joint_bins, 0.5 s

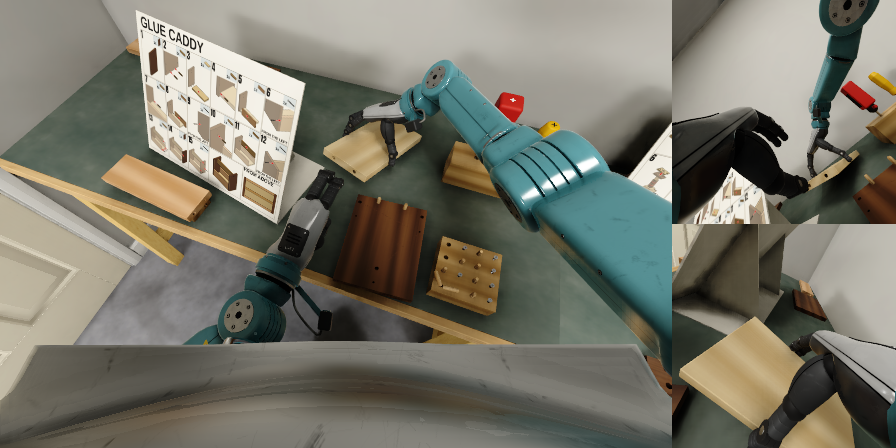R joints 63 4 -38 27 71 -60 -44, 610 -78 850, -20 18 -96, 67 75 0, 96, tips 14 -21 118, 21 113 120, 4 113 121. L joints -6 20 -48 125 -71 -30 72, 383 9 963, 76 -32 -56, -52 22 -83, 62, tips 15 -8 125, 21 -85 126, 4 -85 125. Torso joints 347. Base. Head 0 62. Camera 119 0 1384, 47 0 -88, 0 -100 0

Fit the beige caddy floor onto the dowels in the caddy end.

116 136 132 165 142 81 129 255 128 128 128 128 128 128 128 128 128 128 128 128 127 128 128 128 166 128 128 128 128 128 128 128 128 128 128 128 128 128 128 128
